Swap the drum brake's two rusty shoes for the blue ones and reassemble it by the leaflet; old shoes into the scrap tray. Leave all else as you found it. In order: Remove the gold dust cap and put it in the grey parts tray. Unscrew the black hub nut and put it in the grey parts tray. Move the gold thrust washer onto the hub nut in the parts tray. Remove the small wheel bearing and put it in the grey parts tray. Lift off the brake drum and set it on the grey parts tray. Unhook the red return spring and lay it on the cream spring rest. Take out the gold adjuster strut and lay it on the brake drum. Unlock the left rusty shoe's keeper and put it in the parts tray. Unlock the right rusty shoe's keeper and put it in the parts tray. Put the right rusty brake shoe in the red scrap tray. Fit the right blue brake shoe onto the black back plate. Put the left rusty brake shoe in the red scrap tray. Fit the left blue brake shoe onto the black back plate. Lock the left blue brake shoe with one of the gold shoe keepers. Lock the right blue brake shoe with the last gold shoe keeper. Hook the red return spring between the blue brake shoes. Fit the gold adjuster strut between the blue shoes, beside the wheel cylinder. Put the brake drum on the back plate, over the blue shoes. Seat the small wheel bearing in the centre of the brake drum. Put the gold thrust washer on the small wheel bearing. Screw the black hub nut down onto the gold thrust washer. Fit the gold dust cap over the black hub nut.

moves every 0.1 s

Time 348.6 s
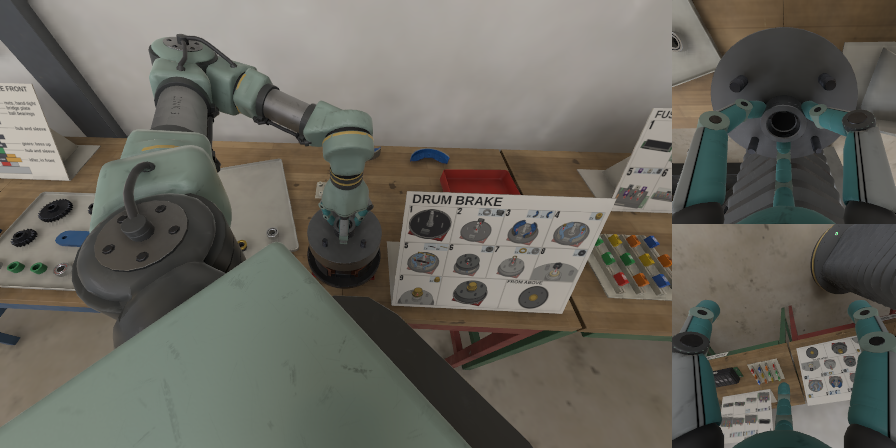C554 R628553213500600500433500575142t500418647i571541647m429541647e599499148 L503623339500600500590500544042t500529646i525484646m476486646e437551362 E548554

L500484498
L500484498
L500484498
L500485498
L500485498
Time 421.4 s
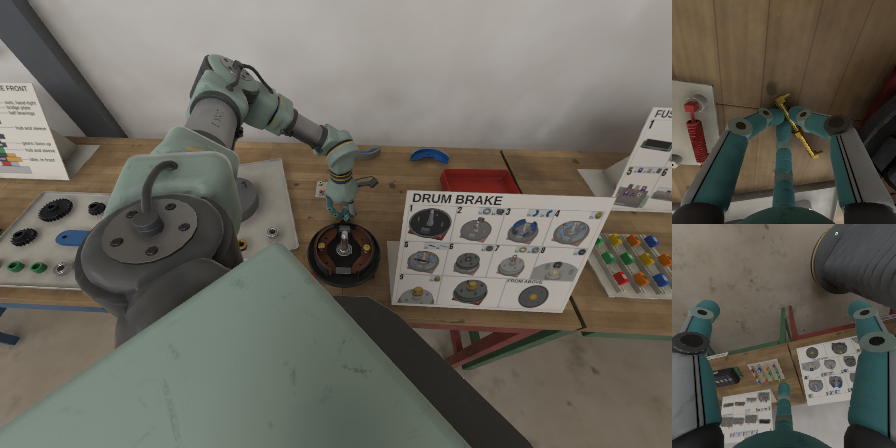C554 R628553214500600500433500575142t500418647i571541647m429541647e598498149 L503663380506600493560491420005t500515648i507496647m492495647e449559365 E548554

Lt500497499i498501499m501501499
Lt500492496i493504495m506504495
Li493505495m507504495
Lt500492497i493505496m507505496
hold
hold
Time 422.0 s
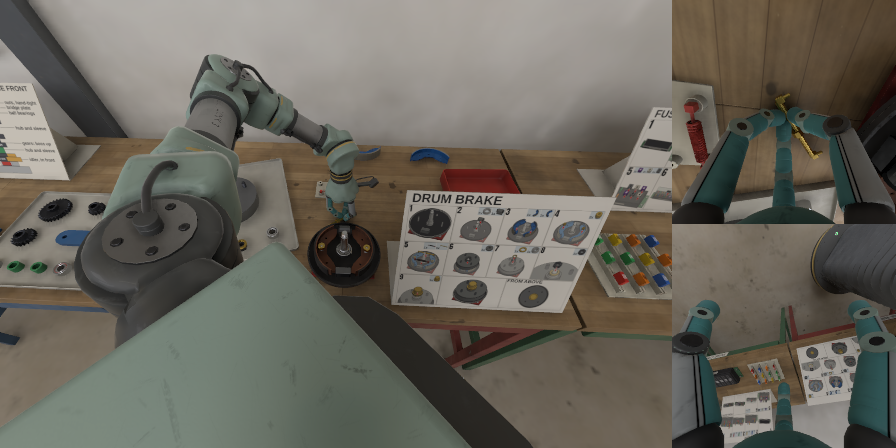C554 R628553214500600500433500575142t500418647i571541647m429541647e598498149 L504663379506600493560491420002t500513647i506496647m493496646e449559365 E548554

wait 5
L500498499
L500496499
L499495499
L499495499
L499495499
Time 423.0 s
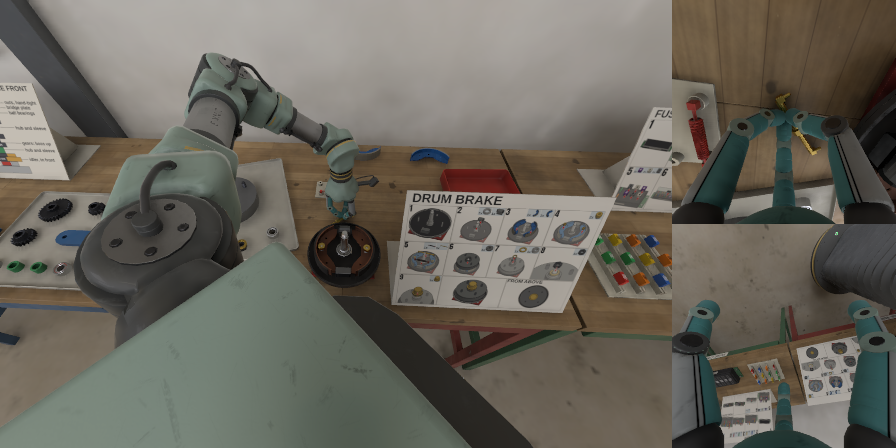C554 R628553213500600500433500575142t500418647i571541647m429541647e598498149 L503662379505600493560491420000t500510646i506497647m493497646e449558365 E548554

L500494500
L500494500t500495498i492504495m508504496
L500494499t500494497i490504494m509504495
Li489505494m510505495
L499500499t500493496i488506493m511505493
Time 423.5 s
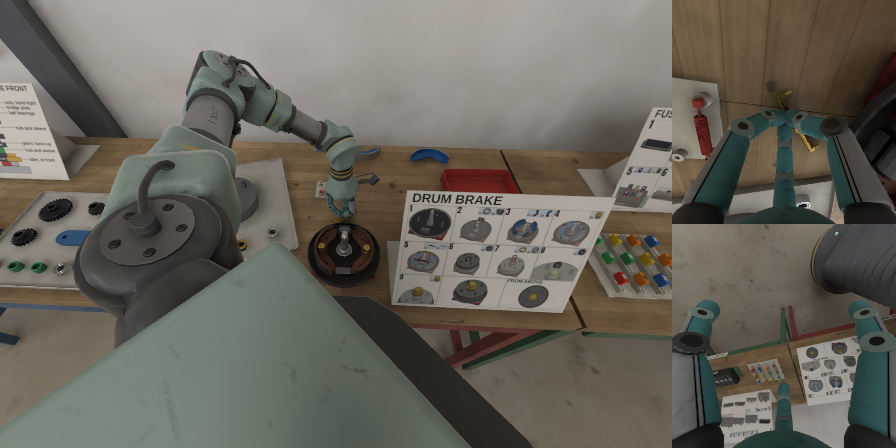C554 R628553214500600500433500575142t500418647i571541647m429541647e598498149 L504660379506600493560491420000t500509646i505498646m494498646e448558365 E548554

Lt500492496i487506492m512506493
Lt500491495i486507491m513506491
Lm514507492
hold
L500495499t500492496i487507491m513506492
L500487500502499501500t500497498i494503495m506502495
L501478501503499502500t500505500i504497499m496497499
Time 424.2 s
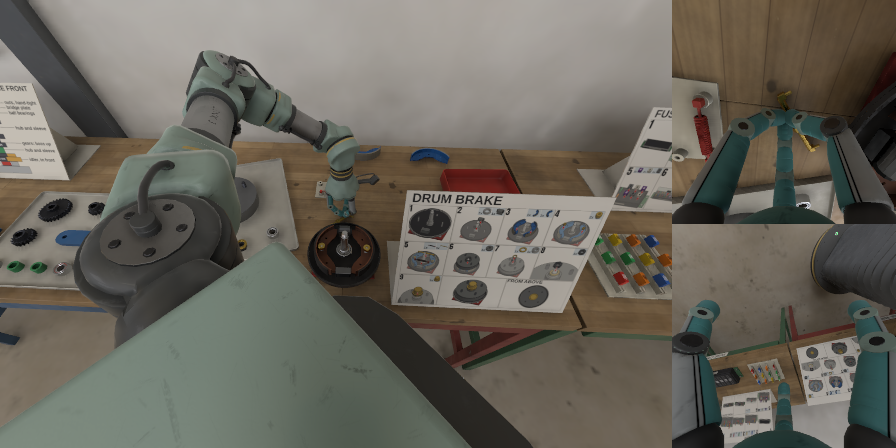C554 R628553213500600500433500575142t500418647i571541647m429541647e598498149 L504660380505600494560492420000t500509646i506498646m494498646e448557365 E548554

L501472502504499503500t500509501i510493501m491493501
L501470502503499503500m491494501
L501470501503499503500i507495501
L500473500503499503500i503498500
L500482500
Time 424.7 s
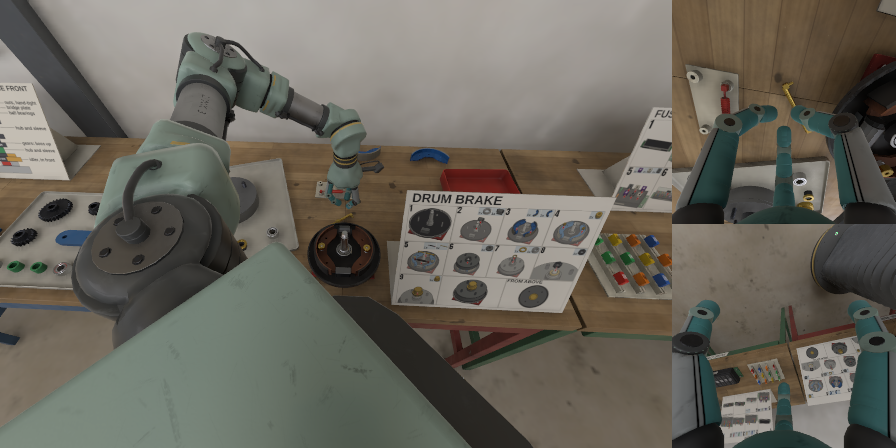C554 R628553213500600500433500575142t500418647i571541647m429541647e598498149 L504648381501600499561498421019t500518647i515491647m485491646e446551365 E548554

hold
hold
hold
Lt500501501i501499501m499499501
Lt500513504i511494504m489494504
Lt500534506i530483506m470483506
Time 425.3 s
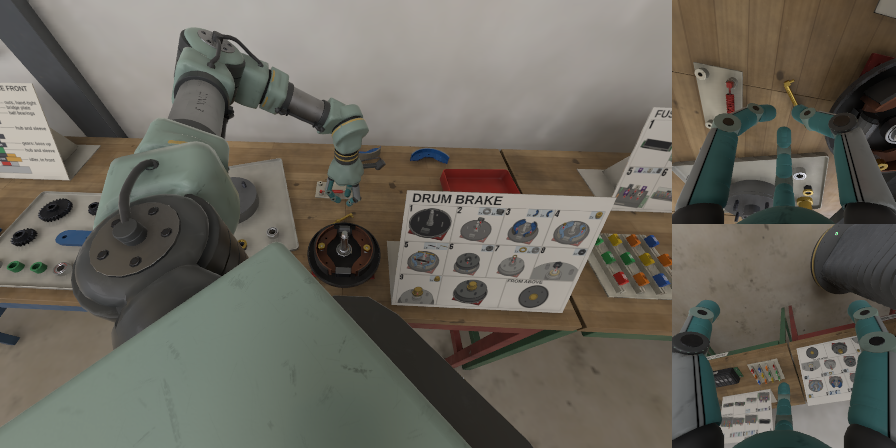C554 R628553213500600500433500575142t500418647i571541647m429541647e598498149 L504646381500600500562500421026t500521648i518490648m482490648e446550365 E548554

Lt500551502i545474502m455474502
Lt500549496i544475496m456475496
Lt500532494m471483494
Lt500515495i514492495
hold
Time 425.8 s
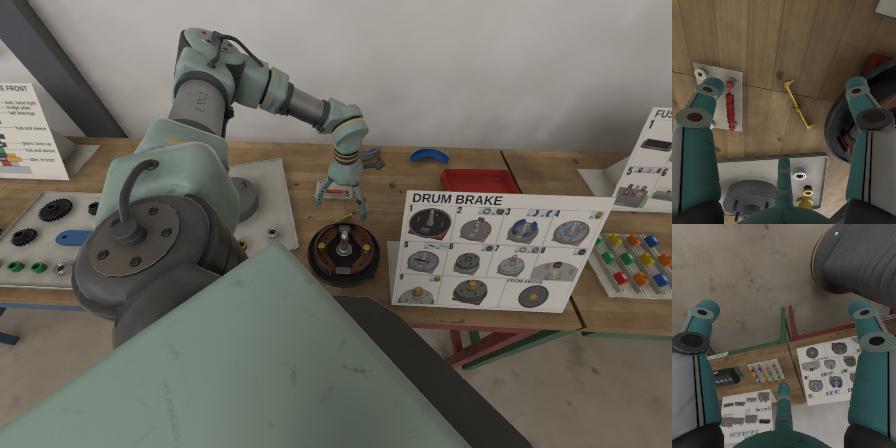C554 R628553213500600500433500575142t500418647i571541647m429541647e598498149 L504646381500600500562500421142t500581647i569460648m430460648e446550365 E548554

L499498499t500501499
Lt500491500i496502499m505503499
L499499499t500486500i490506499m510506499
Lt500487500i490505500
Lt500492500i490505500m509505500
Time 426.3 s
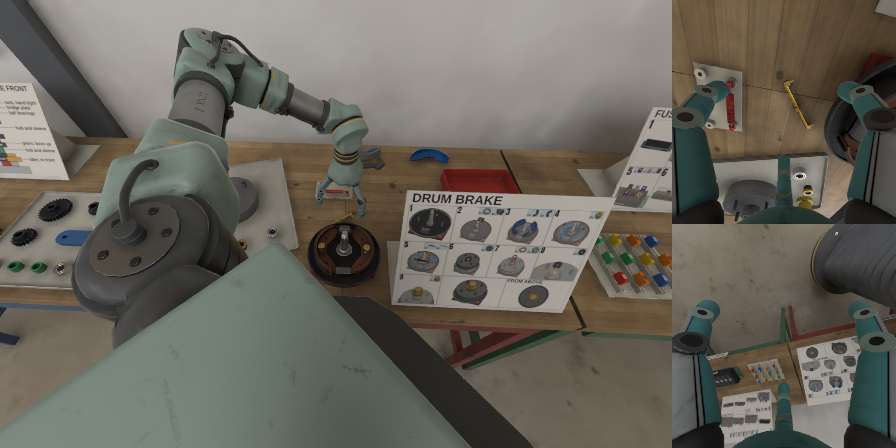C554 R628553213500600500433500575142t500418647i571541647m429541647e598498149 L504646381500600500562500421125t500570647i562465647m438465647e446550365 E548554

Lt500495500i490506500m510506500
Lt500496500i490506500m511506500
Lt500495500i490506500m510506500
Lt500494500i490506500m510506500
Lt500492500i490506500m511506500
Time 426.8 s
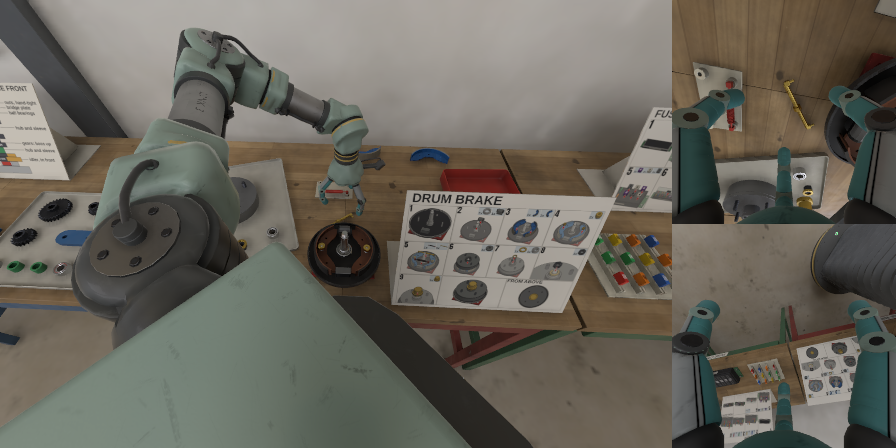C554 R628553213500600500433500575142t500418647i571541647m429541647e598498149 L504646381500600500562500421097t500561647i547473647m453473647e446550365 E548554

Lt500492500i490506498m510506498
Lt500491500i490506494m510506494
Lt500491500i490506490m510506490
Lt500492500i489506488m511506488
Lt500489494i490506492m510506492
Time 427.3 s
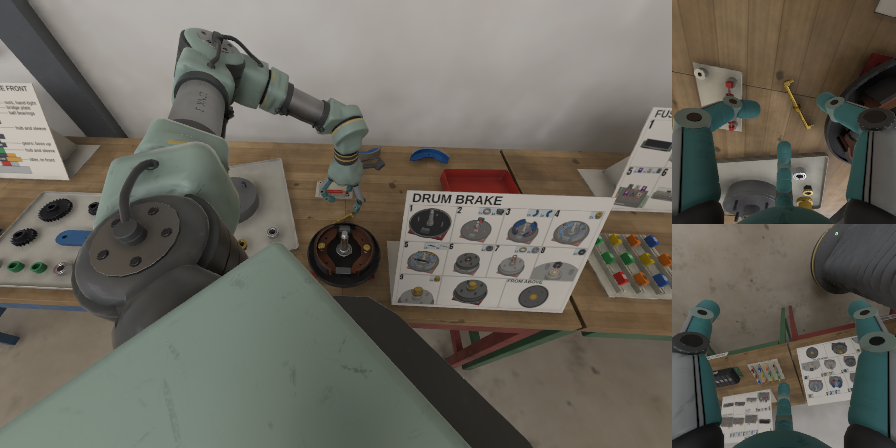C554 R628553213500600500433500575142t500418647i571541647m429541647e598498149 L504646381500600500562500421062t500548647i530483637m470483637e446550365 E548554

Lt500488490i490505496m509505496
L499504499t500488488i491505499m508505499
L498513498t500488491i495503499m505503499
L497521497t500491495i496503499m505503499
L498525497t500493498m503501500
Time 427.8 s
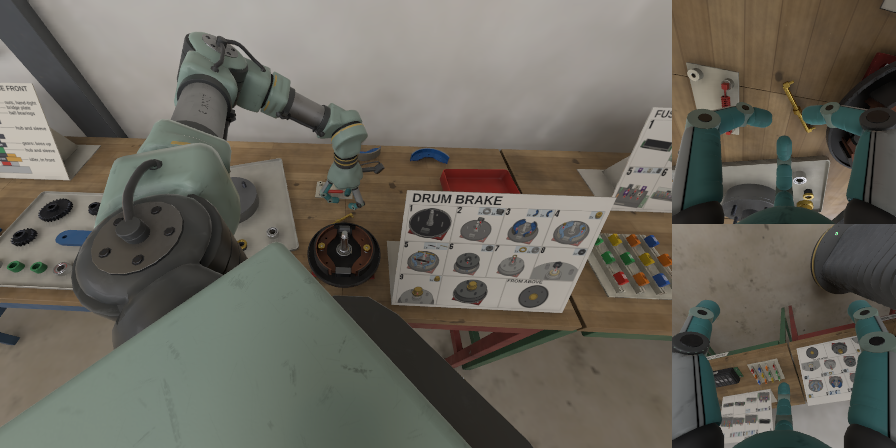C554 R628553214500600500433500575142t500418647i571541647m429541647e598498149 L504650381500600500562500421033t500528633i519489633m481489633e447552365 E548554

L498526496t500495500i498501500m502501500
L499526496t500496500
L499521497
Lt500496498i497502498m503502498
Lt500497500i499500500m501500500
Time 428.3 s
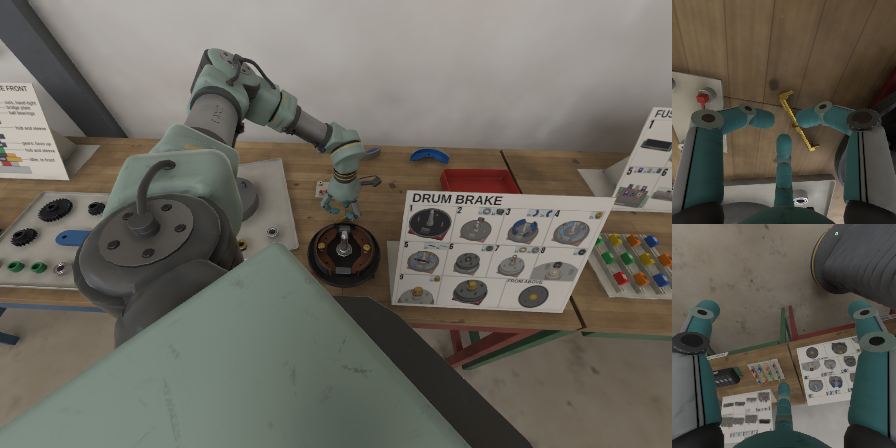C554 R628553213500600500433500575142t500418647i571541647m429541647e598498149 L504660379500600500562500421025t500522632i517490632m483490632e450557365 E548554

Lt500498499i497502499m503502499
Lt500499501i501499501m499499501
hold
L499500499i502499501
L499502499
L499504498500499501500
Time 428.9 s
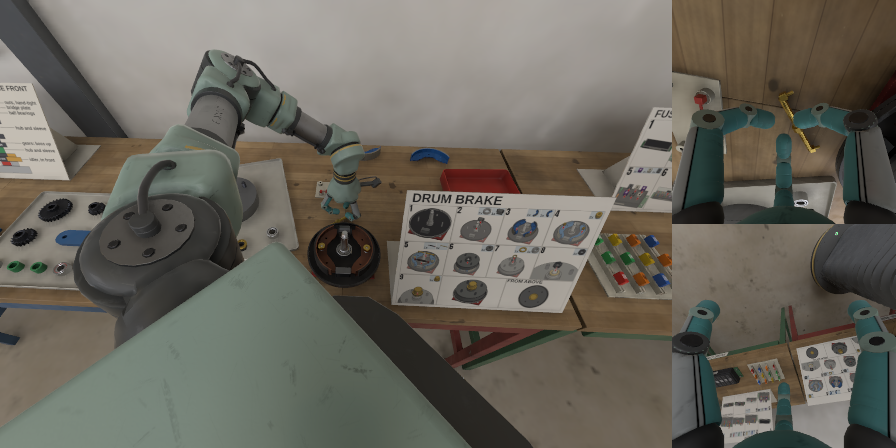C554 R628553213500600500433500575142t500418647i571541647m429541647e598498149 L504661379500600500562500421023t500520633i517490633m483490632e450557365 E548554

L499505497
L499505497
L499505497
L499505497
L499505497
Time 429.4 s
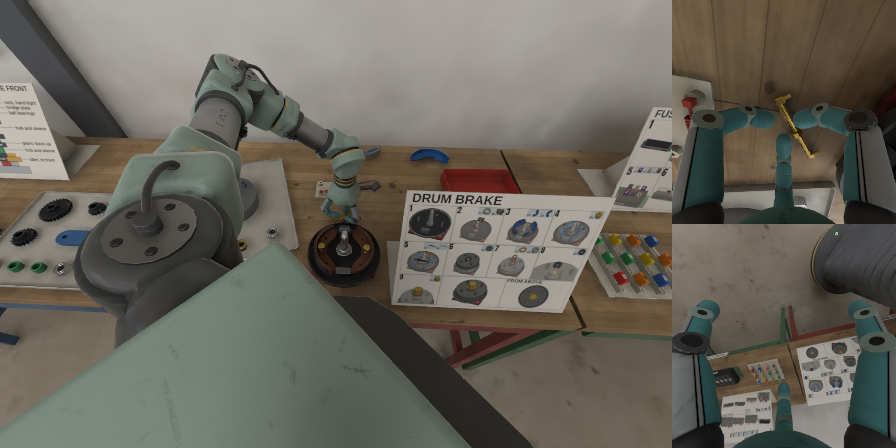C554 R628553213500600500433500575142t500418647i571541647m429541647e598498149 L503664378499600500562500422023t500520633i517490633m483490632e451559365 E548554

L499504498
hold
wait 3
L499499499
L499500499
L499501499
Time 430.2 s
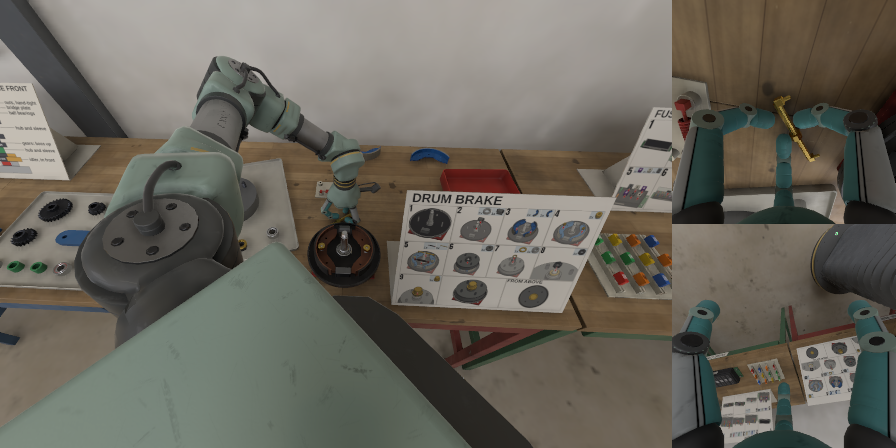C554 R628553213500600500433500575142t500418647i571541647m429541647e598498149 L503665378499600500562500422023t500520633i517490633m483490632e452560365 E548554

L499501499
L499501499
L499501499
L499502499
hold
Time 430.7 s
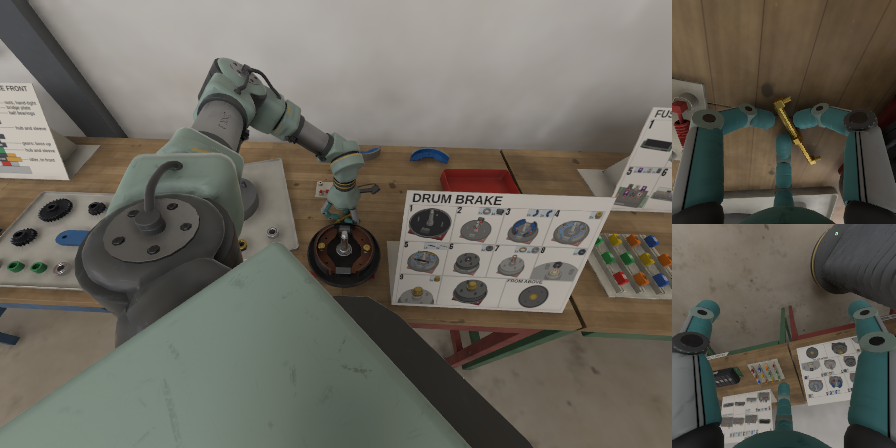C554 R628553213500600500433500575142t500418647i571541647m429541647e598498149 L503667378499600500562500422023t500520633i517490633m483490632e452561365 E548554

L499501499
L499501499
L499502499
L500502499
L500501499
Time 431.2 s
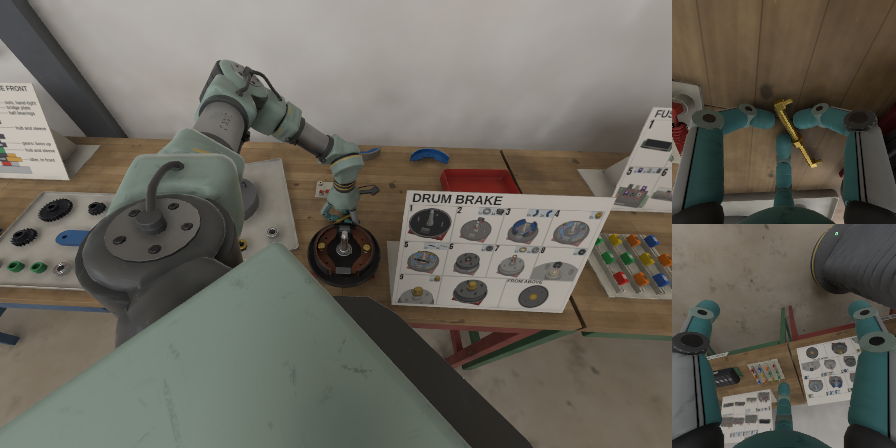C554 R628553214500600500433500575142t500418647i571541647m429541647e598498149 L503668378499600500562500422023t500520632i517490632m483490632e452561365 E548554

L499499499
hold
Lt500501500
hold
Li501500500
hold
L500499499t500496500i497502500m503502500
Lt500495500i496502500m504503500
Lm504503500
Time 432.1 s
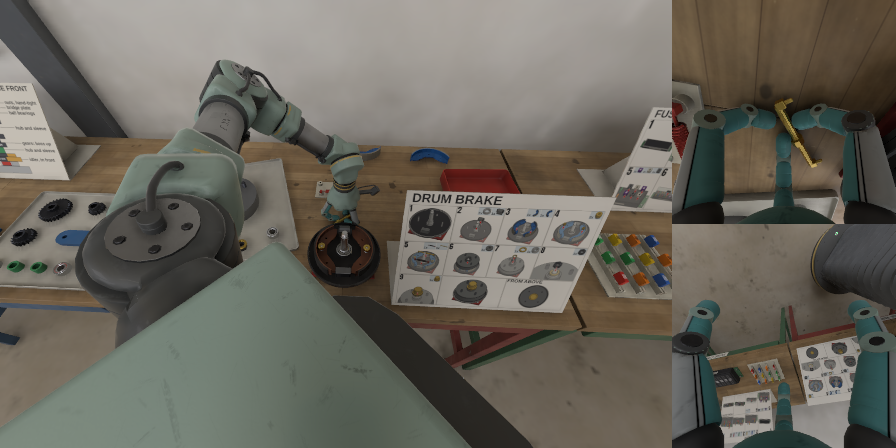C554 R628553213500600500433500575142t500418647i571541647m429541647e598498149 L503668378499600500562500422021t500518632i516491632m484490633e452561365 E548554

Lt500496500i496502500m504503500
L499500500t500496500i496502500m504503500
Lt500501500i496502500m504503500
Li496503500m499500500
L499500499i496503500m499500500
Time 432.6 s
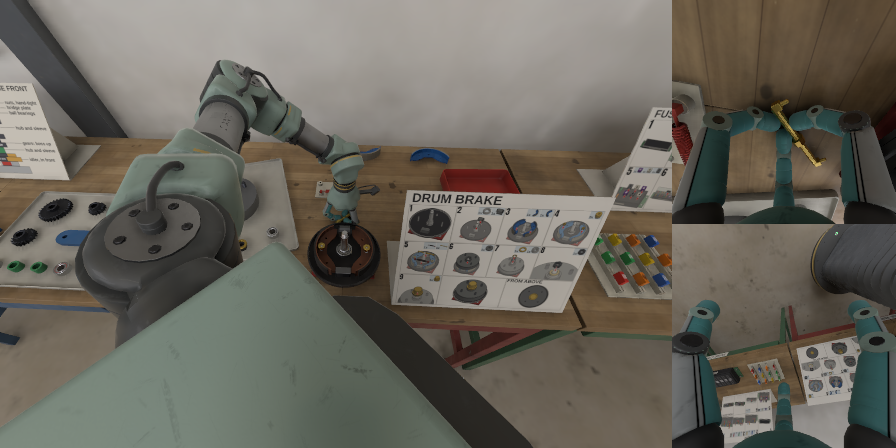C554 R628553214500600500433500575142t500418647i571541647m429541647e598498149 L503668378499600500562500422011t500516633i510494633m490494633e452561365 E548554

Li496503500
Li500501500m501500500
Lt500497499i499501498m503502498
Lt500496498i497502497m505503497
hold
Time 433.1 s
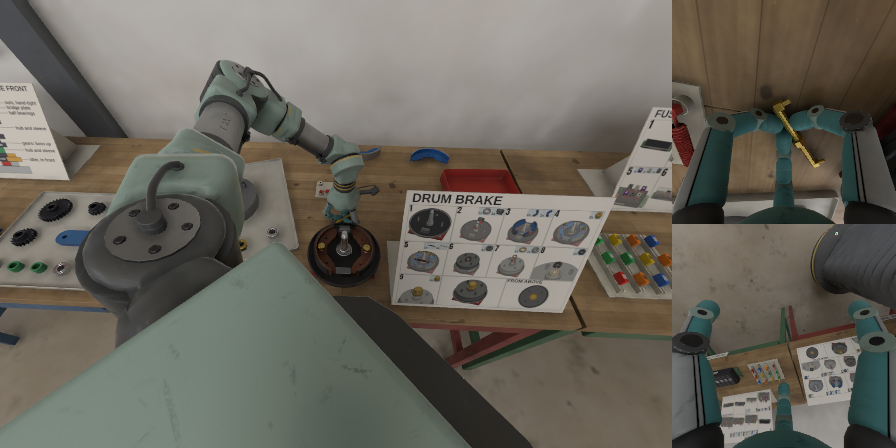C554 R628553214500600500433500575142t500418647i571541647m429541647e598498149 L503668378499600500562500422008t500515632i508495632m491494632e452561365 E548554

hold
Lt500497499m501502499
Li498503499
hold
hold
hold
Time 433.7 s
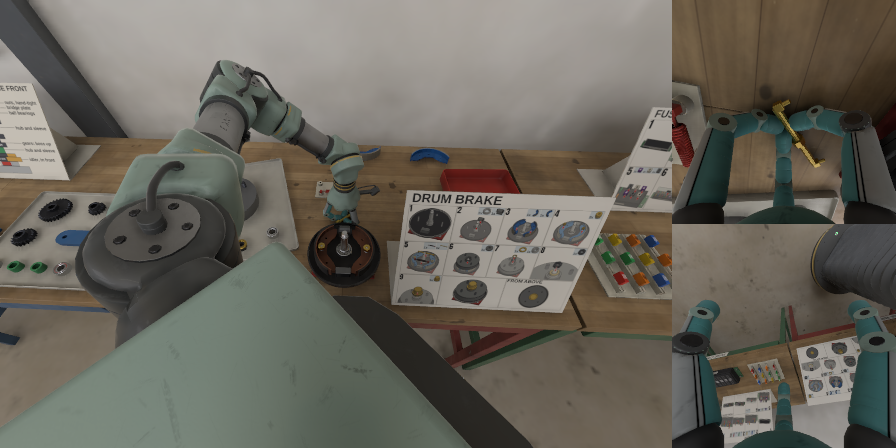C554 R628553214500600500433500575142t500418647i571541647m429541647e598498149 L503668378499600500562500422006t500515632i507495632m492495631e452561365 E548554

hold
L499497499
L499495499
L500494499
L500494500
L500494500
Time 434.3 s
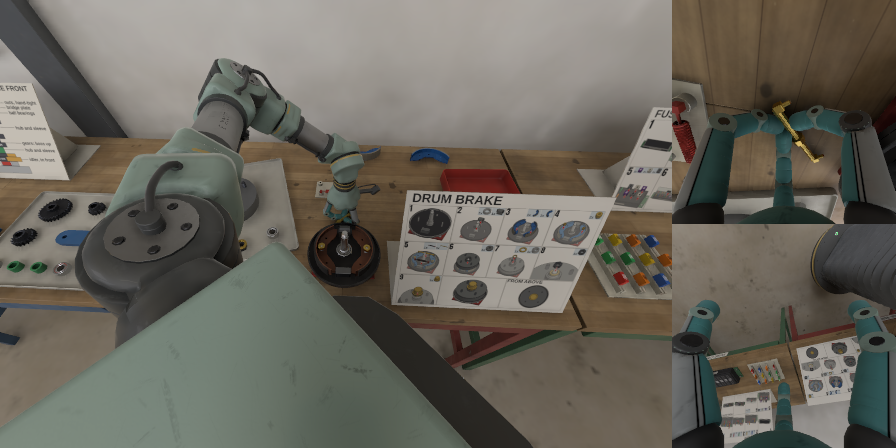C554 R628553213500600500433500575142t500418647i571541647m429541647e598498149 L503666378499600500562500422006t500515632i507495632m492495631e452561365 E548554

L499494500t500496497i499504498
hold
hold
L500498499t500496498m500502500
hold
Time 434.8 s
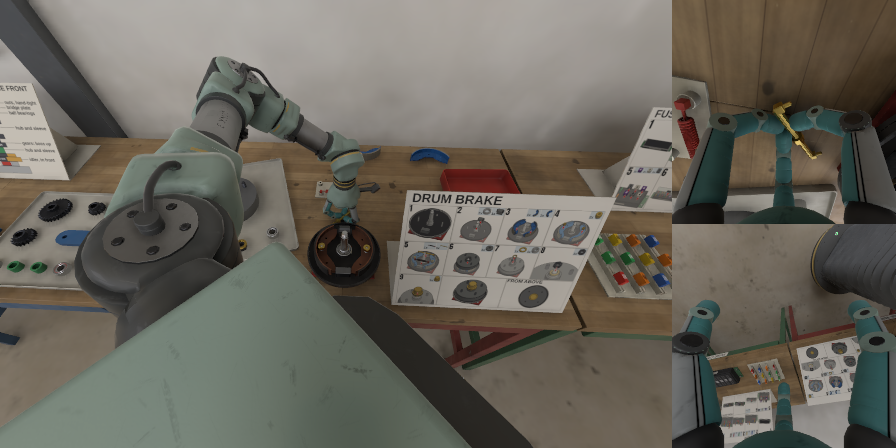C554 R628553213500600500433500575142t500418647i571541647m429541647e598498149 L503665378499600500562500422006t500515632i507496632m492495631e451560365 E548554

hold
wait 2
Lt500493496i496506496m504505497
Lt500489493i491509491m509508493
Lt500488491i489510489m510509491
Lt500486491i488510489m510509491
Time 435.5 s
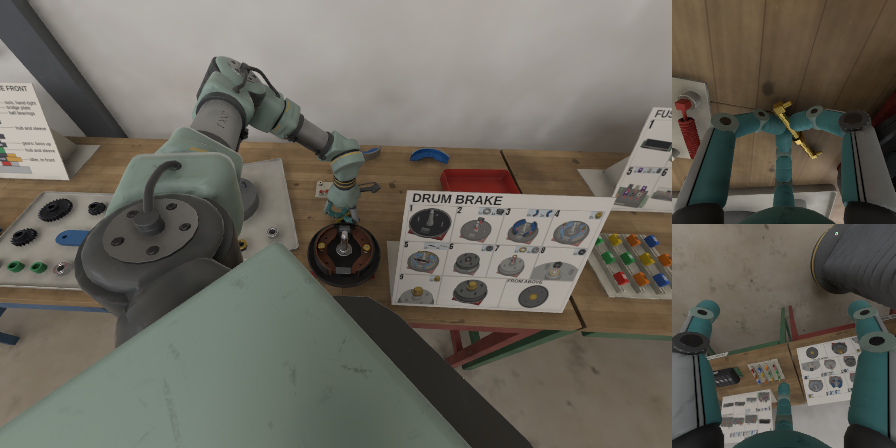C554 R628553213500600500433500575142t500418647i571541647m429541647e598498149 L503665378499600500562500422003t500514632i506497631m494496630e452560365 E548554

Lt500487493i487508489m512507490
hold
Lt500488492
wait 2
L499497499
L499495499
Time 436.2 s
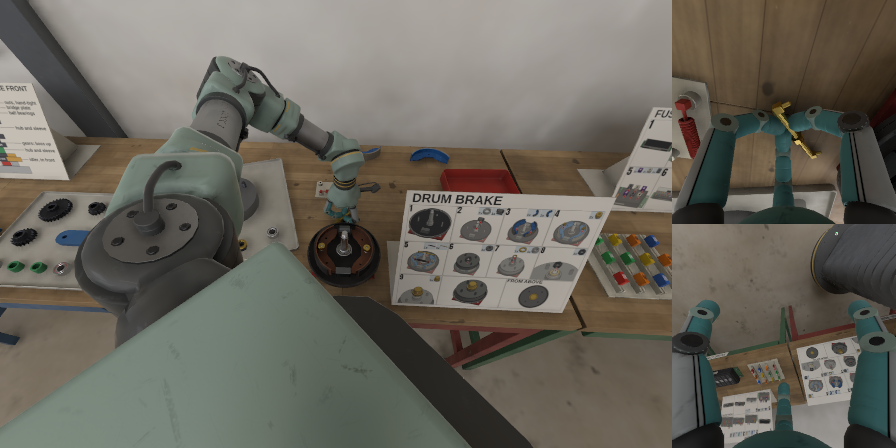C554 R628553213500600500433500575142t500418647i571541647m429541647e598498149 L503665378499600500562500422003t500514632i505496631m494495631e452560365 E548554

L499493500
L499492500
L499492500
L499492499
L499492499
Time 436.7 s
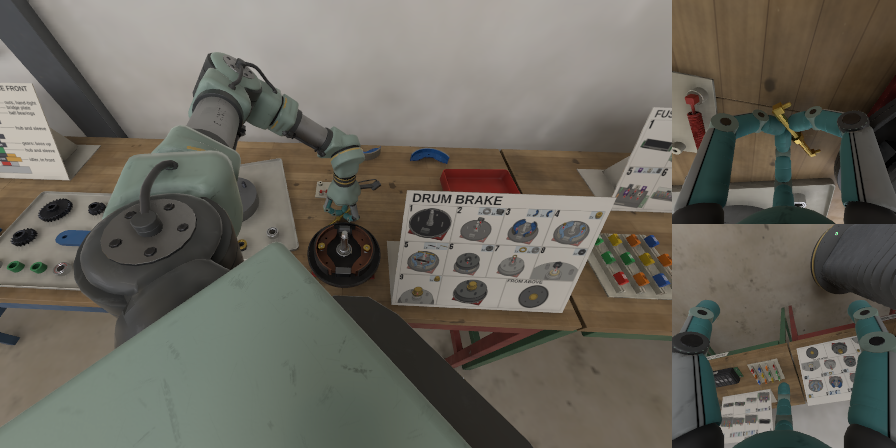C554 R628553213500600500433500575142t500418647i571541647m429541647e598498149 L503662378499600500562500422003t500514632i505496631m494495631e450558365 E548554

L499492499
hold
hold
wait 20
L500491500
L499483501
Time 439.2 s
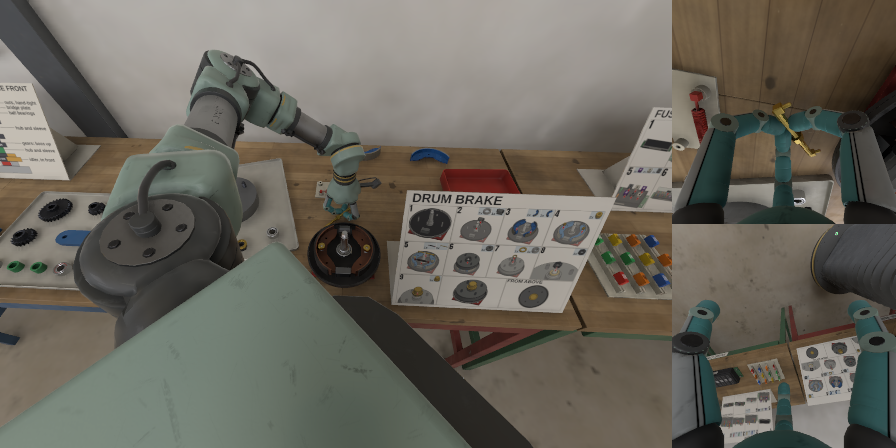C554 R628553213500600500433500575142t500418647i571541647m429541647e598498149 L503660378499600500562500422003t500514632i505496631m494495631e450557365 E548554

L499472503
L497466505
L492463506
L486464506500501500500
L479470506501504502500
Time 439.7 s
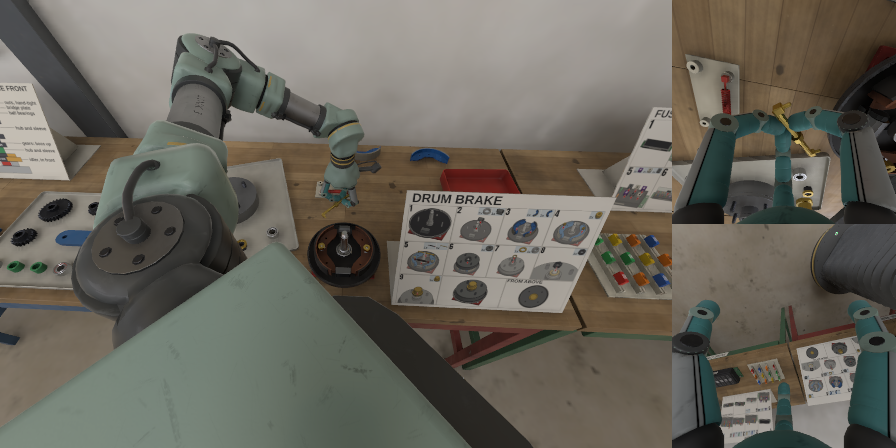C554 R628553213500600500433500575142t500418647i571541647m429541647e598498149 L501647381500600500562500422003t500514632i505496631m494495631e443551364 E548554

L473476506503507504500e477493494
L467483507504510506500
L464488507504512506500
L463490507504513506500
Re502499503 L462491506505513506500e473502489
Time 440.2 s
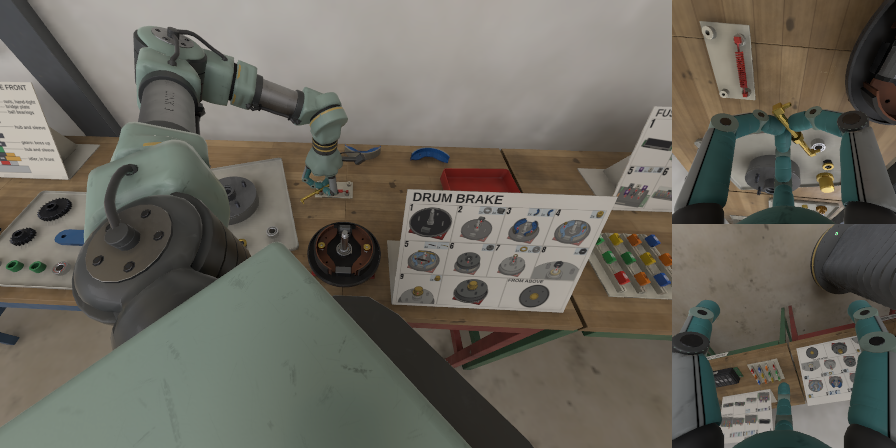C554 R628552214500600500433500575142t500418647i571541647m429541647e598498149 L487639384493600506549508414003t500513632i505496631m494495631e432548361 E548554

L462491504506513506500
L462491503506513506500
L463491503506514506500
L463491504506514505500
L463492505506513505500
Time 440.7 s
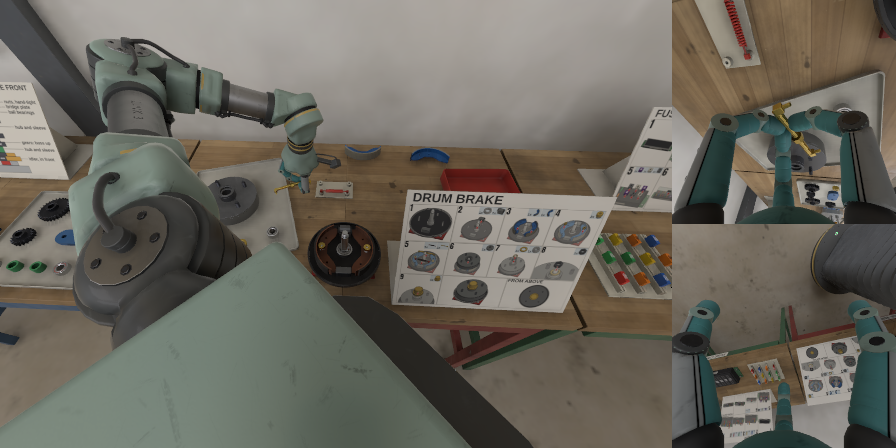C554 R628552214500600500433500575142t500418647i571541647m429541647e599498149 L471635387487598517529520406003t500513632i505496631m494495631e418549354 E548554

L462494505506513505500
L461496505507513505500
L461497504507513504500
L461497503507513504500e470504474
L461498502507513503500e471503473
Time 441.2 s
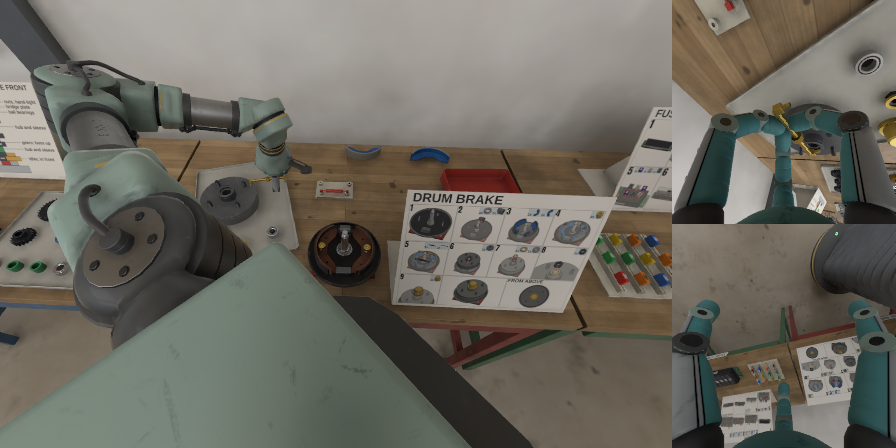C554 R628552214500600500433500575142t500418647i571541647m429541647e599498149 L454634390486595529509531405003t500513632i505496631m494495631e403553343 E548554

L462499502507513503500
L462501502508513503500
L462501503508513503500
L461501503508513502500
L460503503508513502500
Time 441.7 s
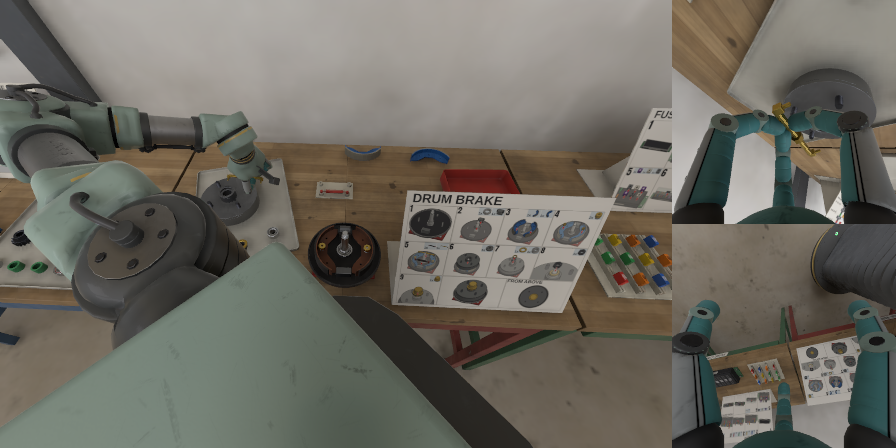C554 R628553214500600500433500575142t500418647i571541647m429541647e599499150 L437635392489590542488541410003t500513632i505496631m494495631e391554329 E548554

L461506503508513501500e478506465
L464513502506511501500e484508472
L470518502505508500500e490509481
L480520501e496507492
L490518501e501507500
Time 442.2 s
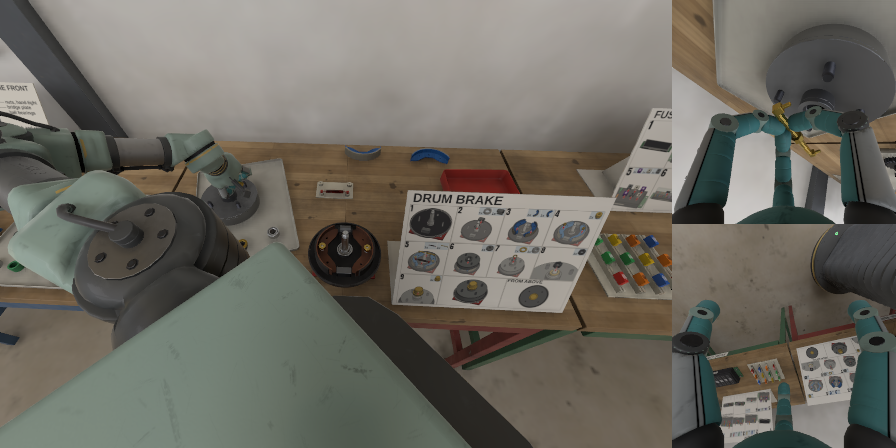C554 R629553214500600500433500575142t500418647i571541647m429541647e599499150 L424640394495586551475548416003t500513632i505496631m494495631e385557319 E548554

L497510500e502504503
Le502501503
hold
hold
hold
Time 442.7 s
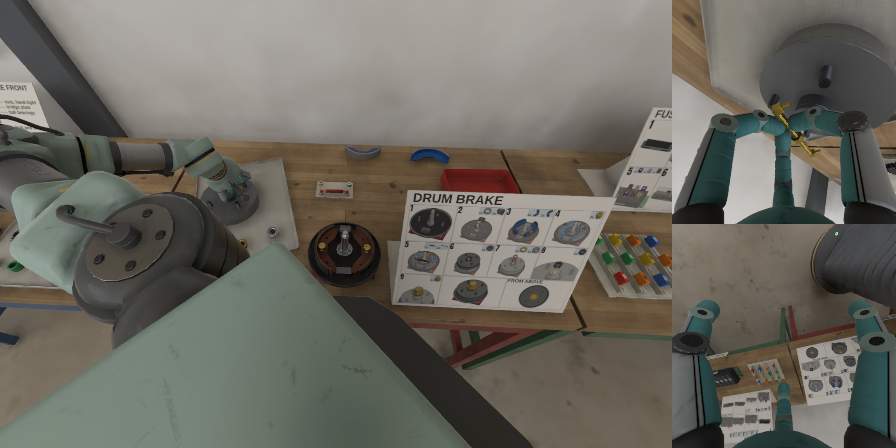C554 R629553214500600500433500575142t500418647i571541647m429541647e599498150 L422644394495586551475549416003t500513632i505496631m494495631e385558319 E548554

hold
hold
L500500499
L500502499
L500503498
L500504498
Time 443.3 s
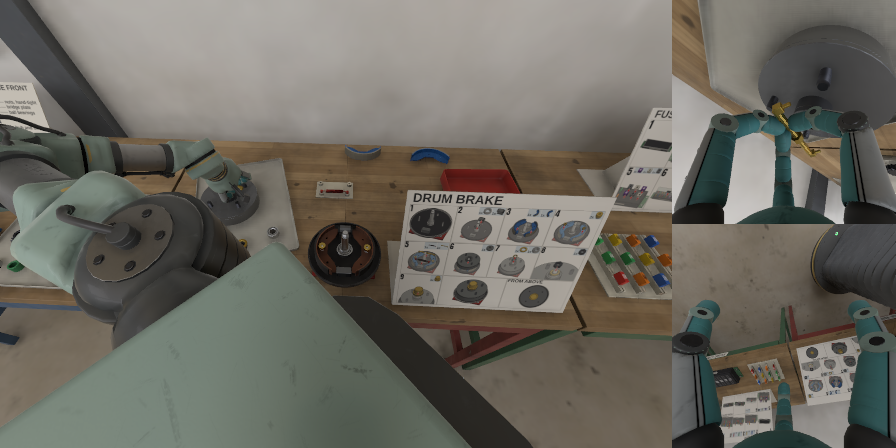C554 R629553214500600500433500575142t500418647i571541647m429541647e599498150 L422645394495586551475548416003t500513632i505496631m494495631e385558319 E548554

L500504498
L500505498
L500505498
L500504498
L500503498
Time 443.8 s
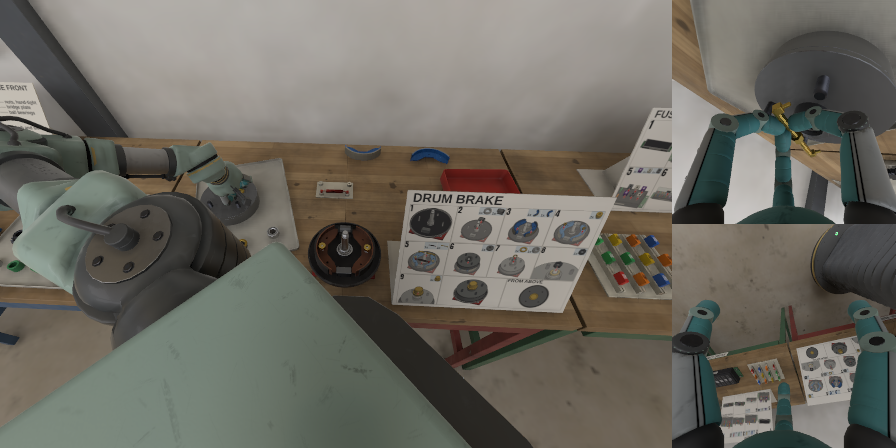C554 R629553214500600500433500575142t500418647i571541647m429541647e599498150 L422648394495586551475549416003t500513632i505496631m494495631e386559320 E548554

L499501498
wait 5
L500498498
hold
hold
hold
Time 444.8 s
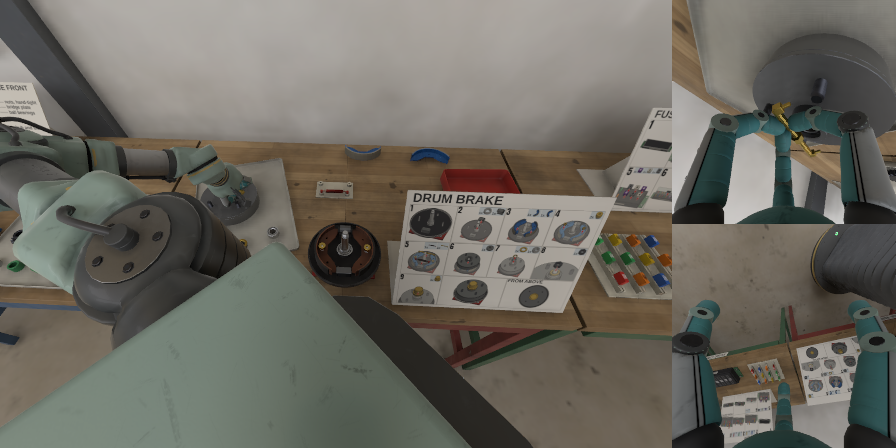C554 R629553214500600500433500575142t500418647i571541647m429541647e599498150 L422649393495586551475549416003t500513632i505496631m494495631e385559320 E548554

hold
L500500499
hold
L500500499
L500500498
L499501498
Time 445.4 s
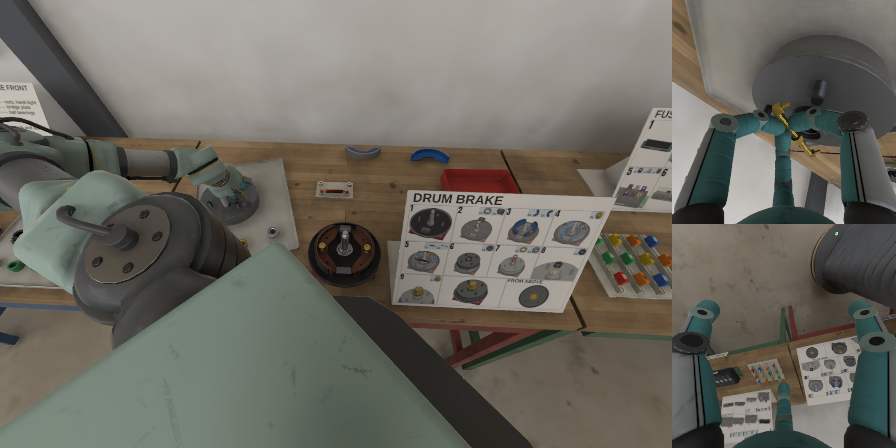C554 R629553214500600500433500575142t500418647i571541647m429541647e599498150 L422649393495586551475549416003t500513632i505496631m494495631e386559320 E548554

hold
L499500499
L500500500
L500501500e501503501
L500501499e501504501
